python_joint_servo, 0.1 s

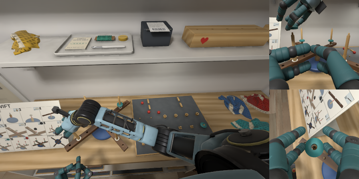R joints 28 -2 -49 98 23 -70 89, 470 162 244, 39 61 -68, 84 -54 1, 30, tips 19 -23 131, 19 23 131, -19 25 131, -19 -25 131. L joints -51 20 -13 115 -2 38 95, 320 136 192, 89 -43 16, -43 -90 1, 0, tips 1 0 133, 19 -13 105, -19 -13 106, -19 13 105. Torso joints 823. Base. Head -24 46. Camera 125 -32 725, 64 -28 -72, -41 -91 0
right.servo_j([0.495, -0.039, -0.854, 1.707, 0.400, -1.223, 1.546])
right.gripper.move(0.030)
right.move_thumb(0.019, -0.023, 0.131)
right.move_index(0.019, 0.023, 0.131)
right.move_middle(-0.019, 0.025, 0.131)
right.move_ring(-0.019, -0.025, 0.131)
left.servo_j([-0.884, 0.353, -0.226, 2.012, -0.039, 0.656, 1.651])
left.gripper.move(0.000)
left.move_thumb(0.001, 0.000, 0.133)
left.move_index(0.019, -0.013, 0.105)
left.move_middle(-0.019, -0.013, 0.106)
left.move_ring(-0.019, 0.013, 0.105)
torso.move(0.823)
base.move(0.000, 0.000, 0.000)
head.move(-0.420, 0.799)

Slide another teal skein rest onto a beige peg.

right.servo_j([0.495, -0.039, -0.855, 1.704, 0.400, -1.220, 1.545])
right.gripper.move(0.031)
right.move_thumb(0.019, -0.024, 0.131)
right.move_middle(-0.019, 0.001, 0.123)
right.move_ring(-0.019, -0.002, 0.123)
left.move_thumb(0.001, -0.001, 0.132)
left.move_ring(-0.019, 0.013, 0.106)
